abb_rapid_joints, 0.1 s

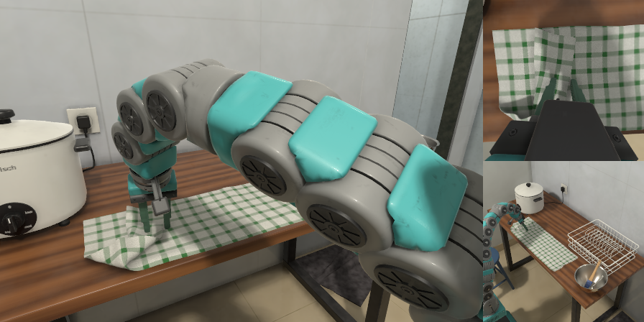R joints -7 7 -16 13 19 28 34, 594 279 16, 38 -3 -92, -13 -99 -2, 29. Torso joints 182. Camera 61 345 341, 84 -42 -34, -45 -89 -1
MoveAbsJ [-6.9,6.8,-15.9,12.8,19.0,27.8,33.8], vmax, fine, tool0;
g_MoveTo 28.6;
Set_torso [182.2];

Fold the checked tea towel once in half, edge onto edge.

MoveAbsJ [-6.9,7.0,-15.9,12.8,19.0,27.9,33.7], vmax, fine, tool0;
g_MoveTo 20.1;
